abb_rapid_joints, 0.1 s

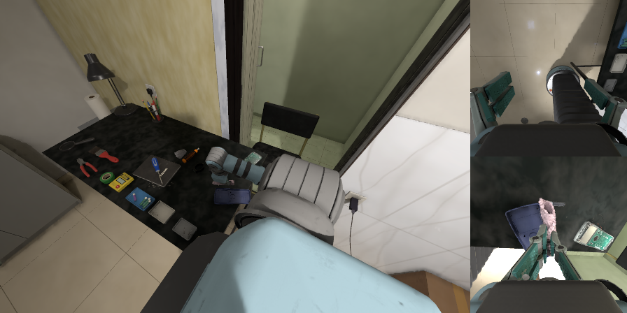R joints -3 35 111 21 -102 -6, 306 -402 101, 7 -24 -97, 25 -93 25, 4. L joints 70 0 45 0 -115 0, 552 212 300, 0 0 -100, 0 -100 0, 120. Torso joints 461. Camera 59 -68 740, 33 -57 -75, -87 -50 0
T_ROB_R: MoveAbsJ [-3.3,35.0,111.0,21.3,-102.2,-6.3], vmax, fine, tool0;
T_ROB_R: g_MoveTo 3.8;
T_ROB_L: MoveAbsJ [69.7,0.0,45.3,0.1,-115.2,0.1], vmax, fine, tool0;
T_ROB_L: g_MoveTo 120.0;
Set_torso [461.1];

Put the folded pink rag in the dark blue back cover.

T_ROB_R: MoveAbsJ [-11.3,40.0,116.7,25.6,-97.6,-9.2], vmax, fine, tool0;
T_ROB_R: g_MoveTo 1.0;
T_ROB_L: MoveAbsJ [69.6,0.0,45.6,0.0,-115.3,0.1], vmax, fine, tool0;
